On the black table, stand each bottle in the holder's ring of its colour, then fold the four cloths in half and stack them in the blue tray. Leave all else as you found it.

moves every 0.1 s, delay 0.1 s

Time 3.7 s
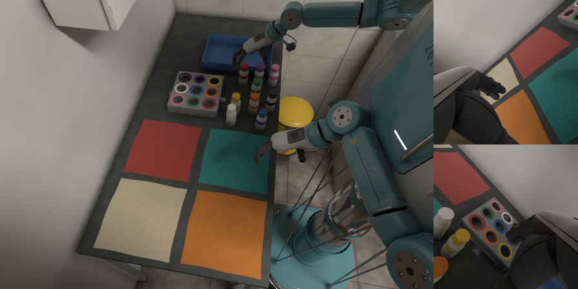C557 R534674449500600500400500506096t515488623i521606624m504606625e623605429 L545659345500600500600500494096t515512623i521394624m504394625e586615272

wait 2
R501500499 B500499501
R502500498 B500497502
R503500498500501500500 B500496503
R504501498 B501495504
R505500497500501500500 B501494505
R505500496500501500500 B501493506
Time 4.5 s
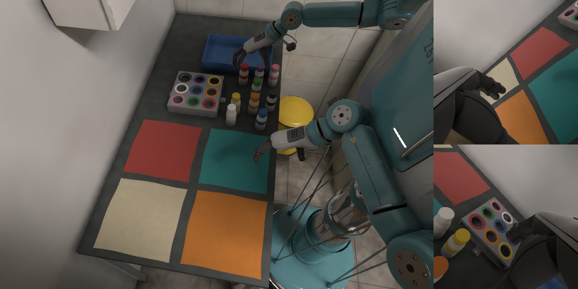C557 R534674450500600500400500506096t515488623i521606624m504606625e624605430 L545659346500600500600500494096t515512623i521394624m504394625e587615273

R506500495500502500500 B501492506
R507500494 B501491507
R508500494500502500500 B501490508
R508500494 B501488509
R509501493500502500500 B501487510
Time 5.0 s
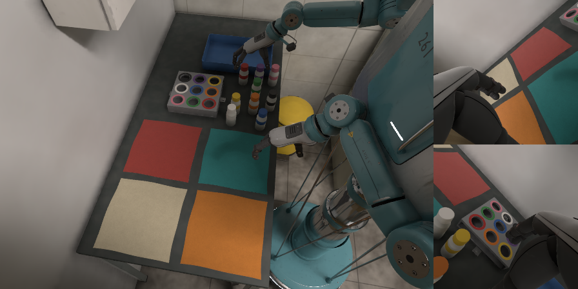C557 R534673449500600500400500507096t515488623i521606624m504606625e625606432 L544659349500600500600500497096t515512623i521394624m504394625e588615277

R509500493500502500500 B501487511
R510500492500503500500 B501487511
R510500491 B501486511
R512501491500502500500 B501485512
R512500492500503500500 B502484512
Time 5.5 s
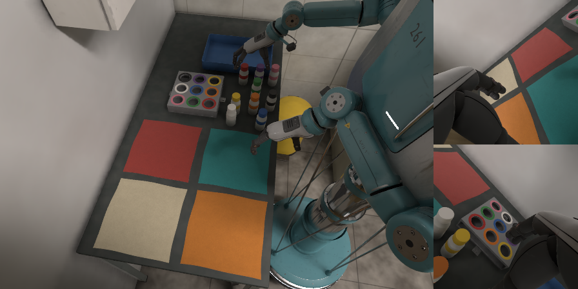C557 R534674449500600500400500506096t515488623i521606624m504606625e626607435 L543659353500600500600500501096t515512623i521394624m504394625e590615283

R512500491500503500500 B502484513
R511500490500503500500 B502484513
R512500490500503500500 B502484513
R512500490500503500500 B501483513
R513501490500503499500 B501483513
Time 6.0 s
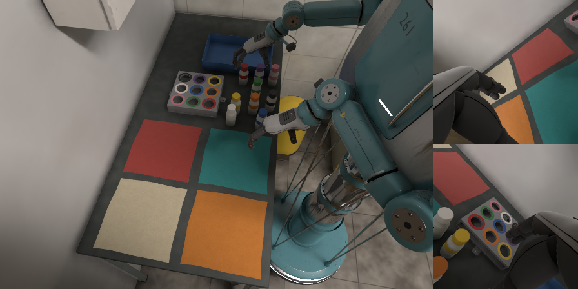C557 R534673450500600500400500507096t515488623i521606624m504606625e627608439 L541659359500600500600500506096t515512623i521394624m504394625e591615291

R513501491 B502483513
R512500490500502500500 B502484514
R511500489500503500500 B502484514
R512500490500503500500 B502484513
R512500491500503500500 B501484512
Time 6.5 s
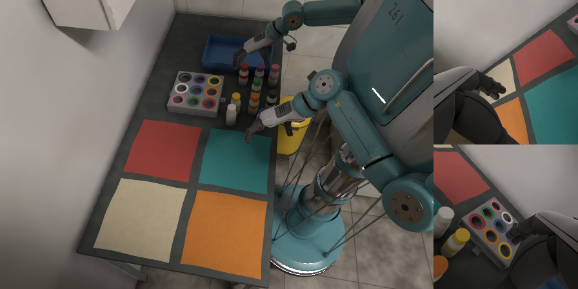C557 R534674449500600500400500507096t515488623i521606624m504606625e628608442 L539659364500600500599500511096t515512623i521394624m504394625e593615299

R511500492500503500500 B501484512
R511500492 B501485512
R510500492500502500500 B502486511
R510500491500503500500 B502487511
R509500492 B501487510
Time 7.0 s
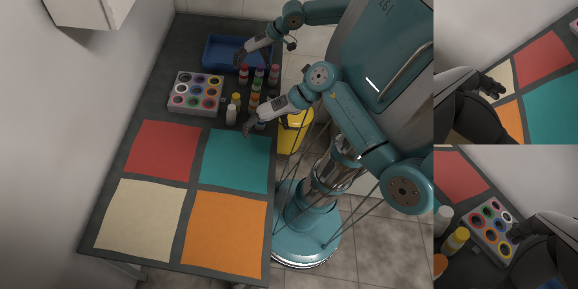C557 R535674450500600500400500506096t515488623i521606624m504606625e628607444 L537659369500600500599500516096t515512623i521394624m504394625e594615307

R509500493500502500500 B501488509
R508500494 B501489509
R507500494500502500500 B501490508
R506500494 B501491507
R506500495500501500500 B501492506
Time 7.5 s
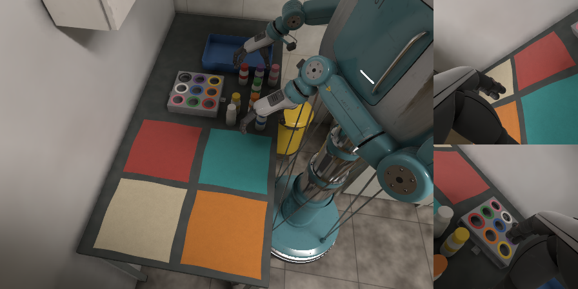C557 R535674450500600501400500507096t515488623i521606624m504606625e628606445 L536659373500600500598500519096t515512623i521394624m504394625e594615312

R505500496499501500500 B500493506
R505500497 B500495505
R504500497500501500500 B500496503
R502500497 B501497502
R501500498 B501498502
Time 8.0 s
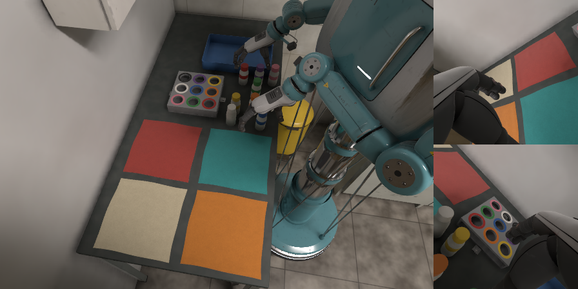C557 R535674450500600500400500507096t515488623i521606624m504606625e628605446 L535659375500600500598500521096t515512623i521394624m504394625e595615315

hold
hold
hold
L500501500
R500499500e501503500 L500504500e500504500
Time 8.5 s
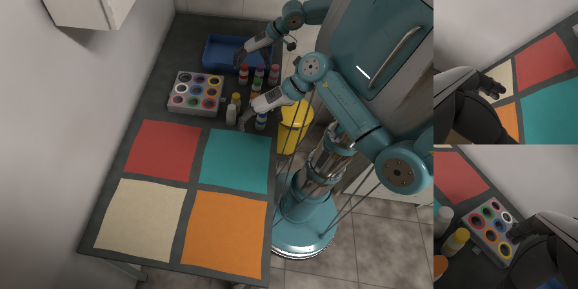C557 R535674450500600500400500507096t515488623i521606624m504606625e628605446 L535659375500600500598500521096t515512623i521394624m504394625e595615316

Re502507501 L500508500e500509500
Re503511501 L500513500e500514500
Re503513501 L500516500e500516500
Re504515501 L500517500e500518500
Re503516502 L500518500e499519500
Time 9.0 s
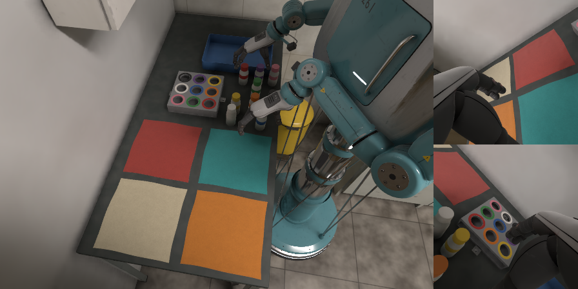C557 R535673450500600500400500507096t515488623i521606624m504606625e629609446 L535664375500600500598500521096t515512623i521394624m504394625e595620316

Re503516502 L500518500e499519500
Re502514502 L500516500e500517500
R500501500e501512502 L500513500e500513500
Re501508501 L500509500e500509500
hold
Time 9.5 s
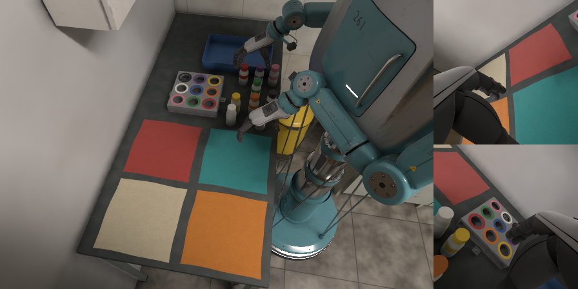C557 R535673450500600500400500507096t515488623i521606624m504606625e630616447 L535673375500600500598500521096t515512623i521394624m504394625e595629316

hold
L500501500
hold
hold
hold
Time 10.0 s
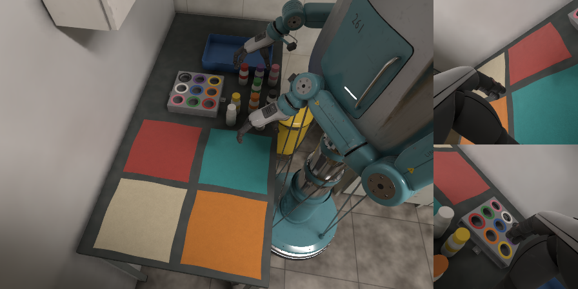C557 R535674450500600500400500507096t515488623i521606624m504606625e630617447 L534674375500600500598500521096t515512623i521394624m504394625e595630316

R502500499t500504501i500496501m500496500 L500499496
R504500498500501500500t500510501i500490501m500490500e504497503 L500499490500501500500
R508501495500502500500t500510501i500488501m500488500e508494502 L500499483500502500500
R512502493500502500500t500512500i500488500m500488500e511492499 L499498476500502500500
R516502491500502500500t500512500i500489500m500488500e514489497 L499498469500503500500
R518502490500503500500t500512500i500489500m500488500e515487498 L499498464500504500500
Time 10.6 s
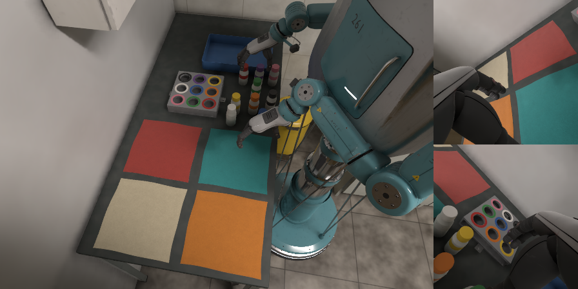C557 R538674448500600500400500509078t515500624i521592626m504594625e633615447 L534674369500600500598500519096t515512623i521394624m504394625e596630309

R519502489500503500500t500502500i500499500m500499500e516486497 L499497461500504500500
R519503489500503500500t500510500i500495500m500497500e515486496 L499497461500503500500
R520504489500504500500t500501500i500498500m500497500e515486495 L498497460500503500500
R520506489500504500500t500504500i500496500m500495500e514486495 L498497460500504500500
R518509490500503500500m500499500e511489495 L498496460500504500500
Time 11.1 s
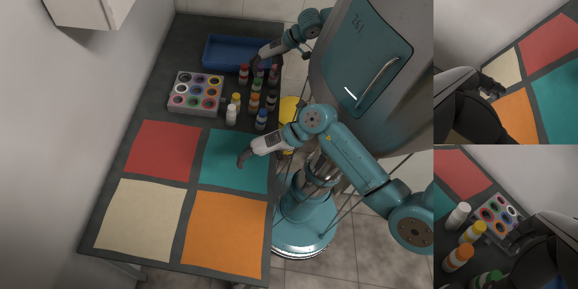C557 R548675443500600500401500515055t515513625i521582626m504584625e642608445 L534672349500600500599500513096t515512623i521394624m504394625e599626290

R516512491500503500500t501515498i500490499m500496499e508491495 L499496460500504500500
R513516493500503499500t500501500i500498500m500498500e504496496 L499497460500504500500
R509518495500503499500t500506499i500495499m500496499e500500498 L499497462500503500500
R505518497499503500500t499494500i500504500m500499500e497503499 L499498467500503500500
R502516499t500496500i500503500e497504499 L499498473
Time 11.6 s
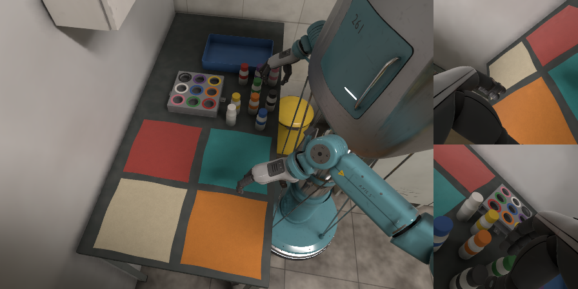C557 R555682438500600500402500520045t515518624i521576625m504579625e645604443 L533670328500600500600500506096t515512623i521394624m504394625e604616272

R501511500500502500500m500501501e497504501 L499499481499502500500
R500507500e497503503 L500499487
hold
R500502500 L500500498
hold
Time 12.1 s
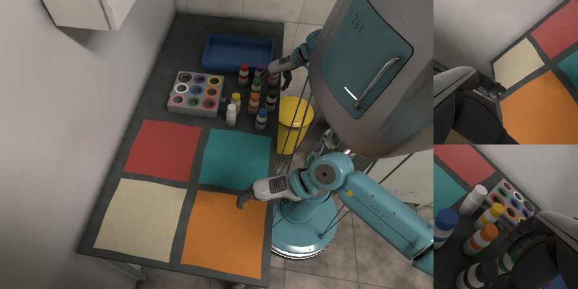C557 R556687438500600500403500523050t515515624i521579625m504580626e643606443 L533669319500600500600500503096t515512623i521394624m504394625e606610265

hold
hold
R500502500
R500505500e498502505
R499509500e496504507
R500512500e495505506
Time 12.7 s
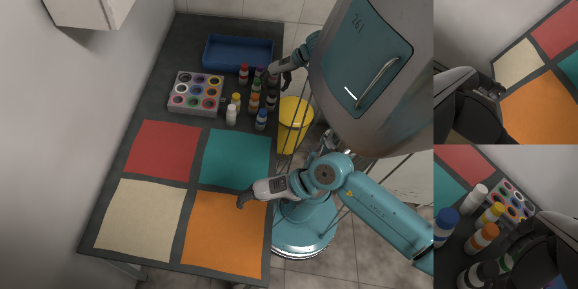C557 R556689438500600500403500523050t515515624i521579625m504580626e643606444 L533670319500600500600500503096t515512623i521394624m504394625e606610265

R500513500e495505504
R500513500e495505503 L500500499
R499511500e495504504
R500508500e496503505
hold
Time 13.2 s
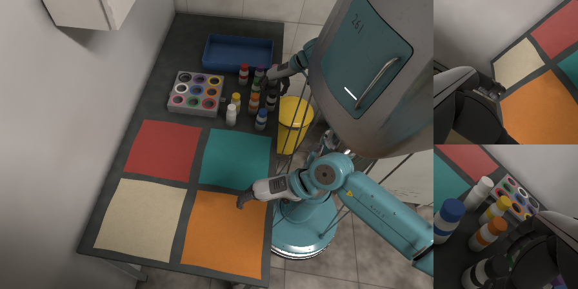C557 R556695438500600500403500523050t515515624i521579625m504580626e640609446 L533670319500600500600500503096t515512623i521394624m504394625e606610265

R500501500
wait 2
Rt500506500i500495500m500494500
Rt500512500i500489500m500488500
Rt500512500i500488500m500487500
Rt500504500i500495500m500499499
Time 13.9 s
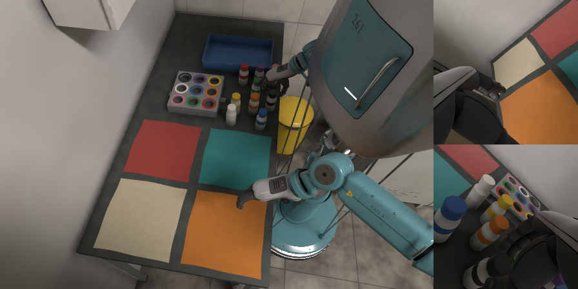C557 R556696438500600500403500523040t515520624i521574625m504574626e640609447 L533670319500600500600500503096t515512623i521394624m504394625e606610265

Rt500503499i500497499m500498499
Rt500509498i500495499m500497499
Rt501515497i500491498m500494499
Rt501511498i500493498
Rt501511498i499492498m500495499
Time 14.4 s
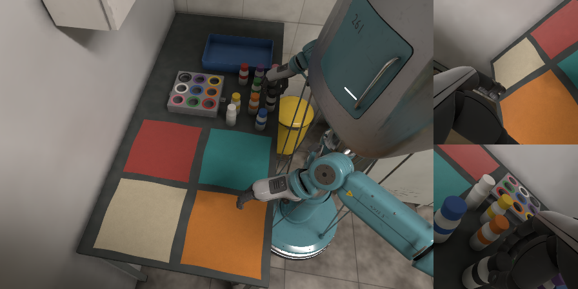C557 R556696438500600500403500523025t515527624i521567625m504568625e640609447 L533670319500600500600500503096t515512623i521394624m504394625e606610265

hold
hold
Rt501511497
hold
Rt501509498i500494499m500497499
R500497500
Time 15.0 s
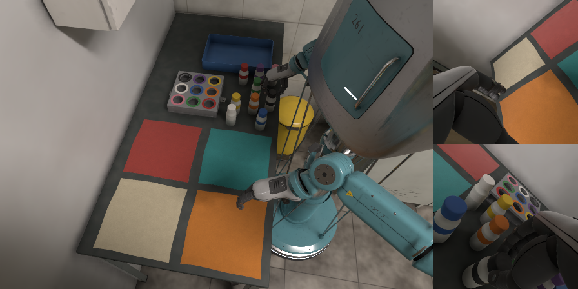C557 R556696438500600500403500523025t515527624i521567625m504567625e640609447 L533670319500600500600500503096t515512623i521394624m504394625e606610265

R500494500e501497508
R500489500e501495515
R500485501e501494519
R500481500e501492521
R500477500e500490523
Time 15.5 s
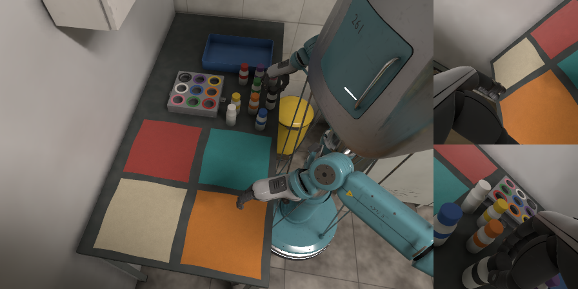C557 R556691438500600500403500523025t515527624i521567625m504567625e640608452 L533670319500600500600500503096t515512623i521394624m504394625e606610265

R500473500e499488527
R500469500e500488524
R500465500e503487517
R498463501e504488513
R489466504500499500500t500511497i500493498m501496498e495495517
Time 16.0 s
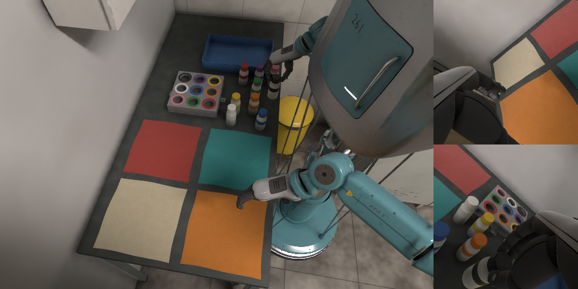C557 R556675438500600500403500523025t515527624i521567625m504567625e641602464 L533670319500600500600500503096t515512623i521394624m504394625e606610265

R477473509500498500500t501512497i500492498e482505523
R466484514500497500500t501513497i499491498m501495499e470513526
R459494516500496500500m500495499e462517527
R457499517500496500500e458516526
R457500517500496500500e458513524
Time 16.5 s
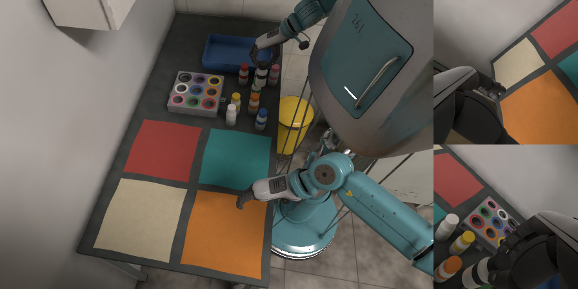C557 R541665444500600500402500518025t515527624i521567625m504567625e630604475 L533670319500600500600500503096t515512623i521394624m504394625e606610265

R457500518500496500500e458509521
R456500518500496501500e459506519
R456499517500496501500e459503518
R457499517500497500500e460501516
R457499517500497500500e461498513
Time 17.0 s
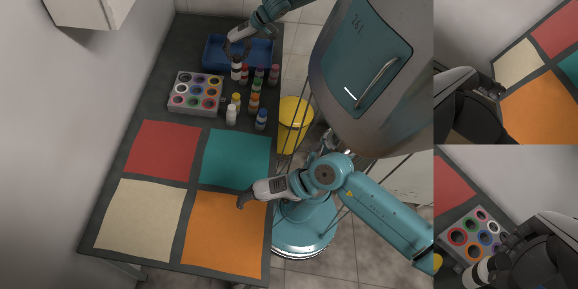C557 R518665453500600500401500511025t515527624i521567625m504567625e608609486 L533670319500600500600500503096t515512623i521394624m504394625e606610265

R457500517500496501500
R457500517500496501500
R458500517500496500500
R457499517500496500500
R457499517500496501500
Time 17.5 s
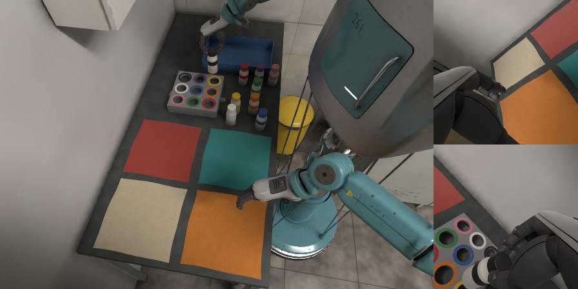C557 R495665462500600500400500504025t515527624i521567625m504567625e587607492 L533670319500600500600500503096t515512623i521394624m504394625e606610265

R457499517500496501500
R458500517500497500500
R461503516500497500500
R465507514
R475516510500499501500
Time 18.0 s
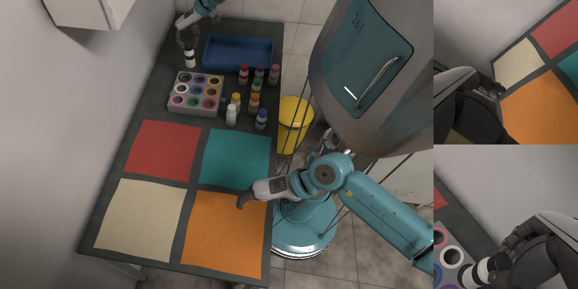C557 R474666471501600500400501498025t515527624i521567625m504567625e568605491 L533670319500600500600500503096t515512623i521394624m504394625e606610265

R486524505
R495527502
R499525500
R500521500
R500517500
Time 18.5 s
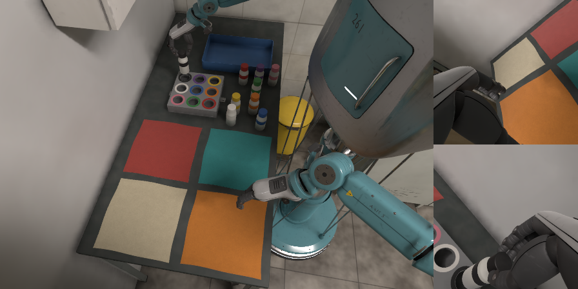C557 R468678473500600499400500498025t515527624i521567625m504567625e561609484 L533670319500600500600500503096t515512623i521394624m504394625e606610265

R500513500
R501509500
R500504500
hold
hold
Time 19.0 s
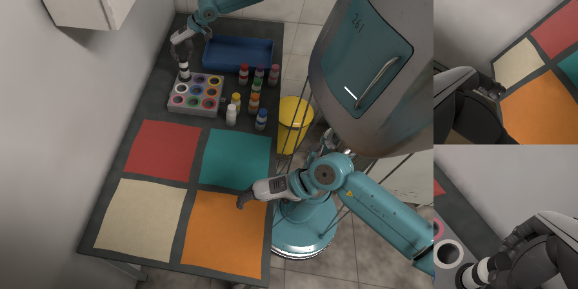C557 R468683473500600500400500498025t515527624i521567625m504567625e560611481 L533670319500600500600500503096t515512623i521394624m504394625e606610265

hold
R500501500
R499502500
R498504500
R499505500
R500506500
R500506500
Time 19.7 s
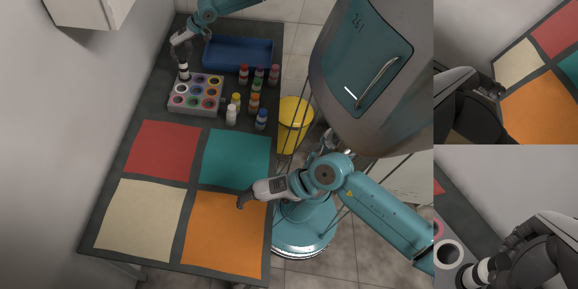C557 R467684473500600500400500498024t515527624i521566625m504567625e559611480 L533670319500600500600500503096t515512623i521394624m504394625e606610265

R500506500
R500506500t500514496
R500505500
R500505500
R500506500
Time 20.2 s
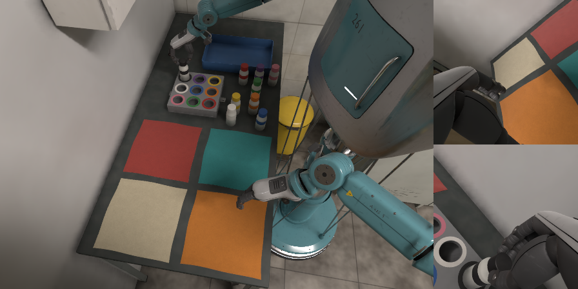C557 R468688473500600500400500498024t515527624i521566625m504567625e558612479 L533670319500600500600500503096t515512623i521394624m504394625e606610265

R500506500
R500506500m501494497
R500506500
R500506500
R500506500
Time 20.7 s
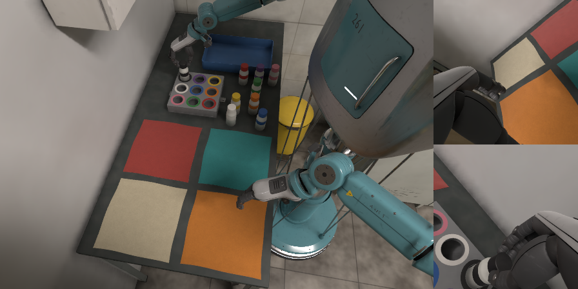C557 R468691473500600500400500498024t515527624i521566625m504567625e557613477 L533670319500600500600500503096t515512623i521394624m504394625e606610265

R500506500
R500506500
R500505500
R500505500
R500504500
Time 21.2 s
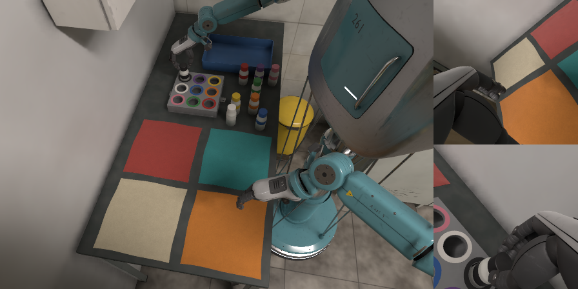C557 R468694473500600500400500498024t515527624i521566625m504567625e556613475 L533670319500600500600500503096t515512623i521394624m504394625e606610265

R500500500
hold
hold
hold
hold
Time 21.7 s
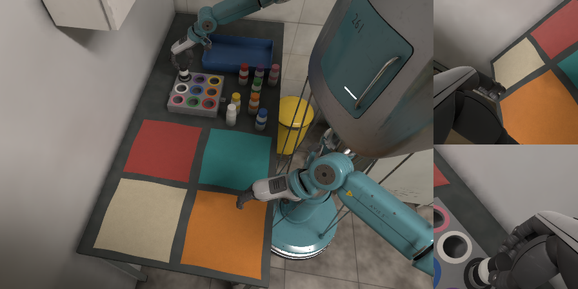C557 R467694473500600500400500498024t515527624i521566625m504567625e556613475 L533670319500600500600500503096t515512623i521394624m504394625e606610265

hold
Rt501512497i500493498m500495499
Rt501505499i500497499m500498499
Rt500499500i500501500m500501500
Rt500499500
Rt500498500i500502500m500502500
Rt500498500i500502500m500502500
Rt500496500i500505500m500505500
Rt500493500i500508500m500507500
Ri500507500
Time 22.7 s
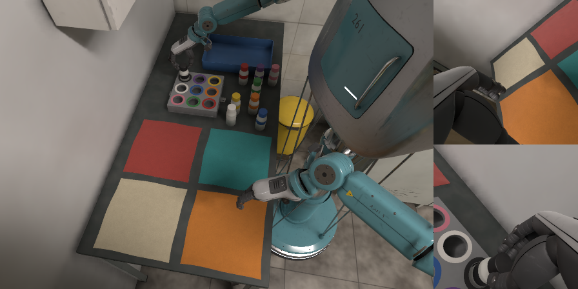C557 R467694473500600500400500498032t515523624i521570625m504570625e556613475 L533670319500600500600500503096t515512623i521394624m504394625e606610265

hold
hold
Rm500501500
hold
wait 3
Re503507493
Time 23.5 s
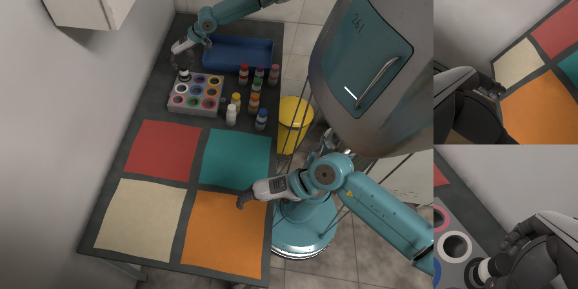C557 R467694473500600500400500498044t515517624i521576625m504577625e556613475 L533670319500600500600500503096t515512623i521394624m504394625e606610265

Re505512486
Re505513483
Re503511482
Re502510481
Re501510481
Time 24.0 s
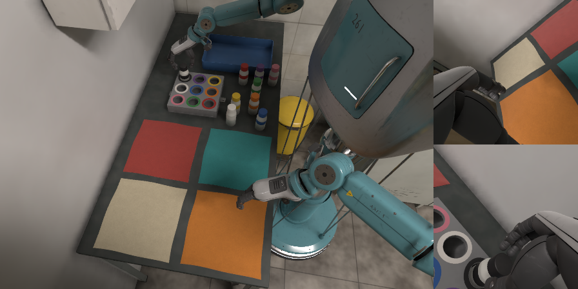C557 R467694473500600499400500498044t515517624i521576625m504577625e558618469 L533670319500600500600500503096t515512623i521394624m504394625e606610265

Re500509480
Re498508479
R500497500
R500494500e502503493
R500488501
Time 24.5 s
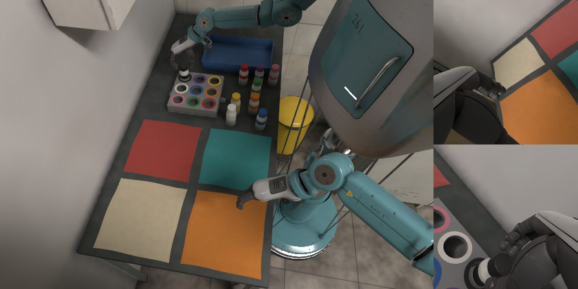C557 R467693473500600500400500498044t515517624i521576625m504577625e557622460 L533670318500600500600500503096t515512623i521394624m504394625e606610265

R500483499
R505478500500499500500
R513477500500497500500
R525482501500495500500
R537491501500492500500
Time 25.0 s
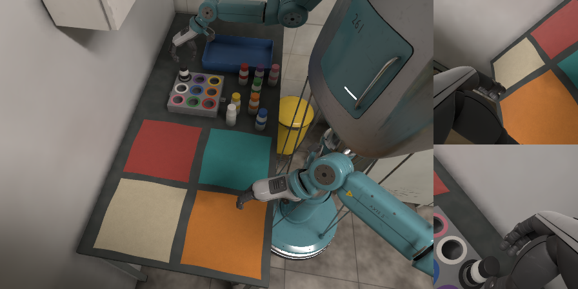C557 R471683473499600500400499495044t515517624i521576625m504577625e563624461 L533670319500600500600500503096t515512623i521394624m504394625e606610265

R544498501500490499500
R546500501500490499500
R547500501500490500500
R547500501500490500500
R547500501499489500500e541492510
